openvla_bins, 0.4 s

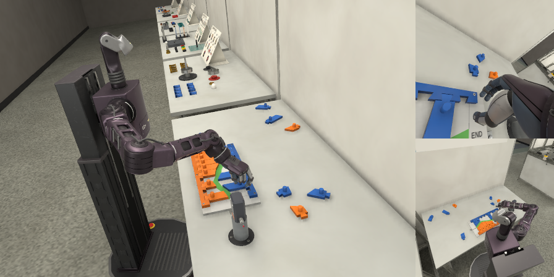R 123 158 1172, 16 86 49, 91 7 -41, 30, tips 13 18 104, 20 60 105, 5 61 105, -8 33 55, -18 33 50. Base. Camera 773, -13 -87 -47

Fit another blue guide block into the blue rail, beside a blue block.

197 120 124 134 174 156 94 128 128 128 128 128 128 128 128 128 128 128 128 128 128 128 128 128 128
